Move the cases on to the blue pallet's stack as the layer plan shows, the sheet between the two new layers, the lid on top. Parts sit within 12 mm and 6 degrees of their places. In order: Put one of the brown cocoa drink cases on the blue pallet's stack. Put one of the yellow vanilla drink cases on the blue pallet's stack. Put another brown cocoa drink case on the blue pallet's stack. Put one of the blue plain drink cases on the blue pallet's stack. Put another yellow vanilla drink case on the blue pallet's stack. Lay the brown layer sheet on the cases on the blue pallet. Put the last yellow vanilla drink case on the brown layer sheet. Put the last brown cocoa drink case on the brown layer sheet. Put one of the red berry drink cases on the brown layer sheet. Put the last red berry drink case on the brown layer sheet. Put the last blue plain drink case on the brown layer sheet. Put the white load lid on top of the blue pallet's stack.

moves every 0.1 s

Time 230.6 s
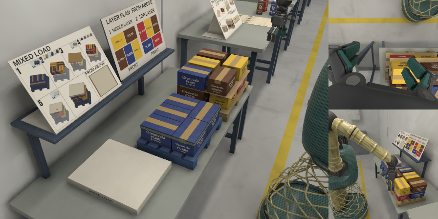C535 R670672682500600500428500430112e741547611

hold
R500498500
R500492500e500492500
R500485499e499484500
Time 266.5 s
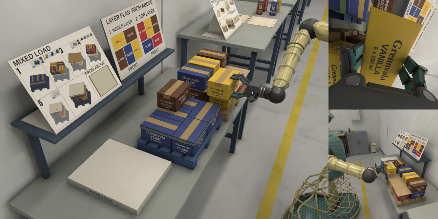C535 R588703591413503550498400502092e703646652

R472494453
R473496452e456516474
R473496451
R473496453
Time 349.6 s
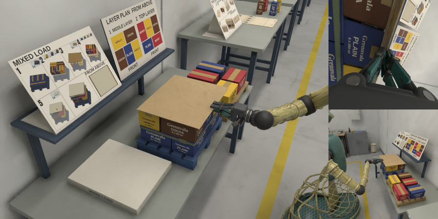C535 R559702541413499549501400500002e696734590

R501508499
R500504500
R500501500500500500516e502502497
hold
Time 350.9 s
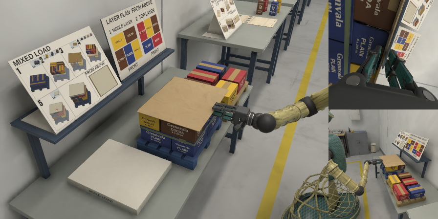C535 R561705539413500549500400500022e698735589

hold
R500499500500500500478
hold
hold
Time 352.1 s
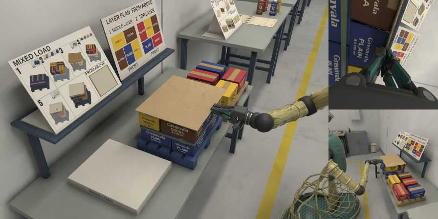C535 R559704540412499548501400500002e697734589

hold
hold
hold
R501499499
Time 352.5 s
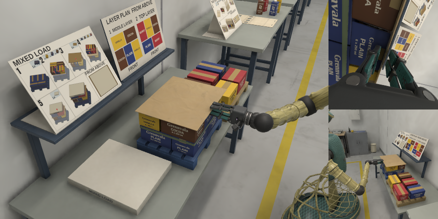C535 R559705541413500548500400500025e697734590

R504499497
R509500494e505505497
R517499490e509508496
R522498488e511508497
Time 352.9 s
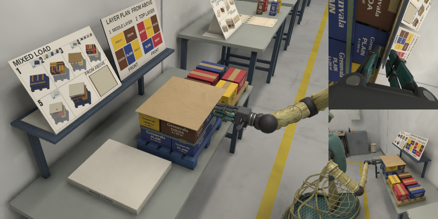C535 R564705537412500548500400500025e699736589

R519498490e510506498
R513499494
R506500497
hold
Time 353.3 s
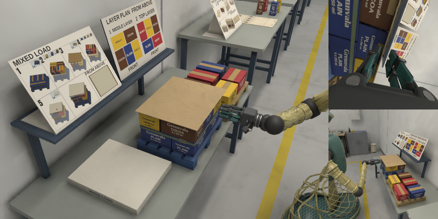C535 R569705535412500548499400500025e702738588

hold
hold
R502496507499500499475
R505492515498500497500
R508485528497500493500e507493519
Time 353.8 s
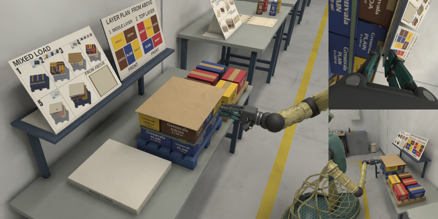C535 R570703537413502548498400501019e703737590

R510480540495500490500e508490525
R510481547494500489500e509487530
R509484550493500488500e510485531
R507488553493500488500e510483531
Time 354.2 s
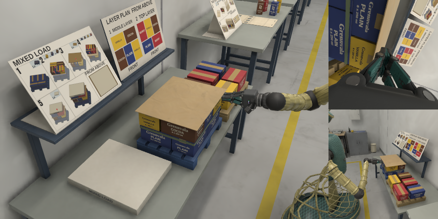C535 R574695557414520547482402510000e707732602

R506492554494501488500e511482530
R505496553494501488500e512482529
R504498554493501488500e512481528
R503500555493500488500e512481528
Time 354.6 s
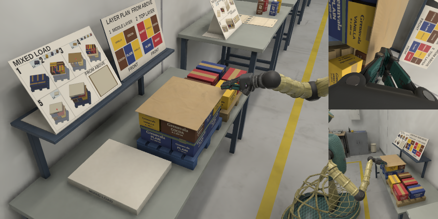C535 R577693580420540545465408519000e712724615

R502499556494500489500e511480527
R501503554494500489500e510477527
R501507554494501488500e511465536
R500514553493501487500e511466533
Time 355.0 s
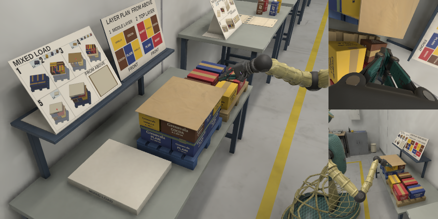C535 R577695604428556540451417527000e717713628

R499519553493500487500e510466530
R497525548493500488500e508468526
R495528546493500488500e503477517
R493533542493500488500e498489506
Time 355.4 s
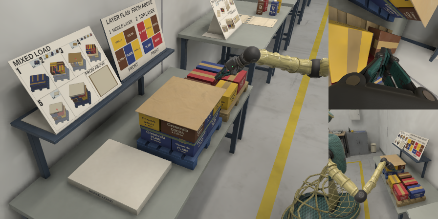C535 R576705626440573534437431536000e720700638

R492534536494500489500e494495501
R494526526496500493500
R496516516498500495500
R499507507
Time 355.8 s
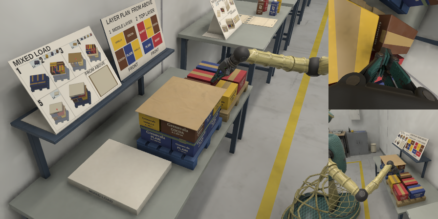C535 R574717638449581528429442540000e718698639

hold
hold
hold
R498508500
